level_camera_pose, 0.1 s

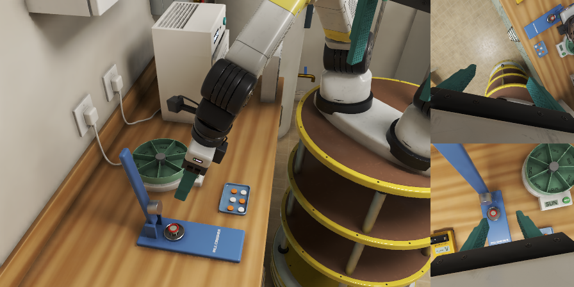R -67 564 549, -34 94 7, 19 0 98, 60. L 243 251 457, 0 100 0, -55 0 83, 110. Camera 716, 0 64 77, 100 1 0
R483641387466594507519500598060 L561563364500600500445500583110

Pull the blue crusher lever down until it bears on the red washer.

R479630385460591508519499598063
